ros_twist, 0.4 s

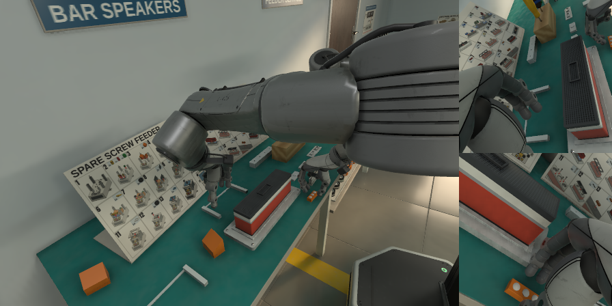R 446 99 34, 2 -1 -100, 96 -27 2, 28, tips 15 28 134, 26 73 136, 7 73 135, -11 43 72. L 634 364 178, -1 0 -100, -21 98 0, 65, tips 12 -11 134, 26 -91 136, 7 -91 135, -11 -43 71. Base. Camera 354 772 565, 44 -75 -49, -89 -45 -11

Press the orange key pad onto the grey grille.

right_twist: {linear: {x: -0.002, y: 0.001, z: -0.006}, angular: {x: 0.00, y: 0.00, z: -0.03}}
right_gripper: {position: 0.029}
right_thumb: {thumb_x: 0.000, thumb_y: 0.000, thumb_z: 0.000}
right_index: {index_x: 0.000, index_y: 0.000, index_z: 0.000}
right_middle: {middle_x: 0.000, middle_y: 0.000, middle_z: 0.000}
right_ring: {ring_x: 0.000, ring_y: 0.000, ring_z: 0.000}
left_twist: {linear: {x: 0.000, y: 0.000, z: 0.000}, angular: {x: 0.00, y: 0.00, z: 0.00}}
left_gripper: {position: 0.065}
left_thumb: {thumb_x: 0.000, thumb_y: 0.000, thumb_z: 0.000}
left_index: {index_x: 0.000, index_y: 0.000, index_z: 0.000}
left_middle: {middle_x: 0.000, middle_y: 0.000, middle_z: 0.000}
left_ring: {ring_x: 0.000, ring_y: 0.000, ring_z: 0.000}
cmd_vel: {linear: {x: 0.000, y: 0.000}, angular: {z: 0.000}}
